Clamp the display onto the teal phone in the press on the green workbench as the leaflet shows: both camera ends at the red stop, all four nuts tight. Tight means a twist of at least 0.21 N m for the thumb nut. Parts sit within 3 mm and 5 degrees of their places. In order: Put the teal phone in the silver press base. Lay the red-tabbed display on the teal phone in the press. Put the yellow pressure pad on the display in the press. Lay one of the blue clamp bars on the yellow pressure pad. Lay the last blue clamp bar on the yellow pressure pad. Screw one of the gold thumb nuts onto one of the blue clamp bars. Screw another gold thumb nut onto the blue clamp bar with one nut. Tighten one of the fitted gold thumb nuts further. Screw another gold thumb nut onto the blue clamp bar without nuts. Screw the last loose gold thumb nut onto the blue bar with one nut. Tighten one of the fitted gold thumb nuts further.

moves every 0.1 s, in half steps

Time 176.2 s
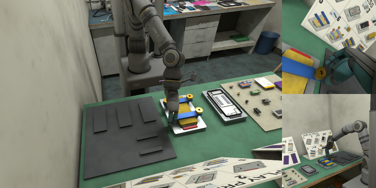C541 R527624351499600501484501401031t501515603i518559605m503559605e495544440

R581498518t509504500
R556498532t515506501
R518498534t522509502
R455500530t508504500
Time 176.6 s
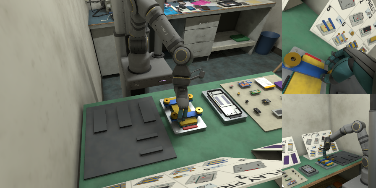C541 R534624355500600500485500401026t513520604i518559605m503559605e498544441

R424498525t502500500
R418500511t499499501
R431502498t498496500i500502500m500497499
R478502490
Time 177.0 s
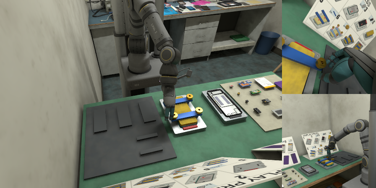C541 R523624357500600500484500401029t513519604i518561605m503560605e495541447

R528500484t500498500m500501500
R544500487
R533502493
hold
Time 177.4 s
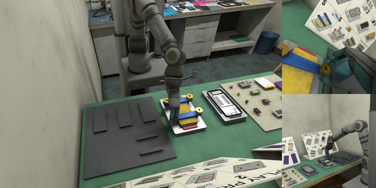C541 R528624355500600500484500401031t513517604i518561605m503561605e496542444

R504500499
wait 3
Rt500503500i500498500m500498500
Rt500505500i500496500m500496500
Ri500496500m500496500
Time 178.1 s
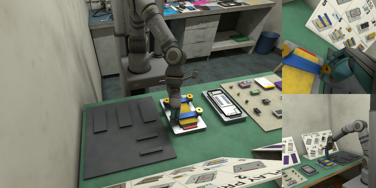C541 R529624355500600500484500401028t513519604i518560605m503560605e496542443

Rt500504500i500496500m500496500
Rt500499500i500496500m500496500
Ri500496500m500496500
R500500500500502500500i500501500m500495500
R500500500500506500500t500501500i500499500m500499500
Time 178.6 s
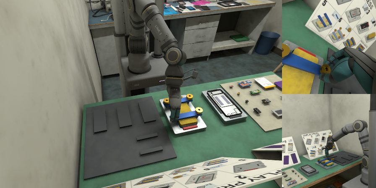C541 R529624355500600500484500401023t513519605i518556605m503554605e496542443

R500500500500514500500t501512498i499493498m500497499
R500500500500518500500t502522493i499486495m500494497e501504492
R500500500500520500500
R498498501500522500500t503521493i499486495m500492497
